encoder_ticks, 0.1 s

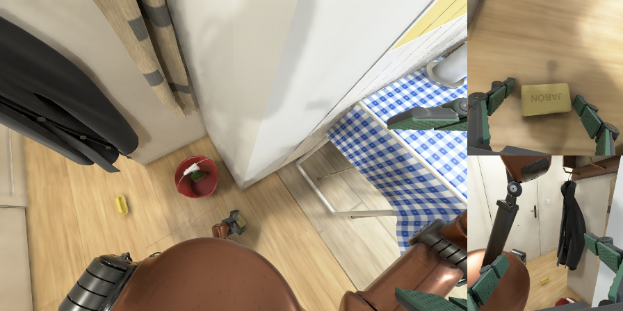R joints 86 66 8 111 -37 68 -29, 452 -120 1103, -16 98 -7, 96 17 24, 138. L joints 13 10 -51 74 -17 -26 14, 393 -40 29, 32 -42 -85, -79 -61 0, 113. Torso joints 6. Head 15 69. Camera 407 14 1239, 35 10 -93, 26 -96 0
3024,2803,2137,3316,1622,2825,1724,138,2196,2163,1464,2894,1857,1748,2208,113,6,2221,2830

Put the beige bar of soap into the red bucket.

3024,2803,2137,3316,1622,2825,1724,138,2204,2157,1458,2907,1872,1687,2209,114,6,2221,2830
